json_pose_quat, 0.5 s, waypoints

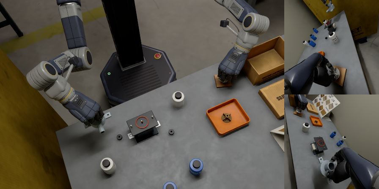R 598 -273 161, -1 0 -100, 75 66 -1, 13, tips 15 26 124, 17 65 126, 6 45 63, -10 43 56, -22 42 51. L 570 251 48, 0 0 -100, -48 88 0, 3, tips 15 -33 124, 16 -58 125, 7 -44 70, -10 -40 62, -21 -39 56. Base. Camera 1059 -171 1027, -48 8 -87, 34 93 -10
{"right": {"position": [0.598, -0.273, 0.161], "rotation": [0.007, -0.415, -0.910, 0.002], "gripper": 0.013, "thumb": [0.015, 0.026, 0.124], "index": [0.017, 0.065, 0.126], "middle": [0.006, 0.045, 0.063], "ring": [-0.010, 0.043, 0.056], "little": [-0.022, 0.042, 0.051]}, "left": {"position": [0.570, 0.251, 0.048], "rotation": [0.001, 0.249, -0.969, 0.000], "gripper": 0.003, "thumb": [0.015, -0.033, 0.124], "index": [0.016, -0.058, 0.125], "middle": [0.007, -0.044, 0.070], "ring": [-0.010, -0.040, 0.062], "little": [-0.021, -0.039, 0.056]}, "base": [0.000, 0.000, 0.000]}

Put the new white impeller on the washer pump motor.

{"right": {"position": [0.597, -0.273, 0.161], "rotation": [0.007, -0.415, -0.910, 0.001], "gripper": 0.000, "thumb": [0.019, 0.046, 0.118], "index": [0.019, 0.044, 0.119], "ring": [-0.010, 0.043, 0.055], "little": [-0.021, 0.041, 0.051]}, "left": {"position": [0.570, 0.250, 0.064], "gripper": 0.000, "thumb": [0.016, -0.042, 0.121], "index": [0.017, -0.050, 0.123], "middle": [0.007, -0.044, 0.065], "ring": [-0.010, -0.041, 0.057], "little": [-0.021, -0.040, 0.053]}}
